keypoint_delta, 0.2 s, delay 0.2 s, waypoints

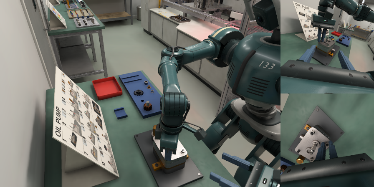R 83 528 404, 0 100 -1, -25 -1 -97, 12. L 222 494 333, -75 13 65, 66 1 75, 75. Base. Camera 631, -1 57 82, 100 2 0

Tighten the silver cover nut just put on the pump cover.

R500500500515500484487500518 L500500501498500499499501499 B500500500
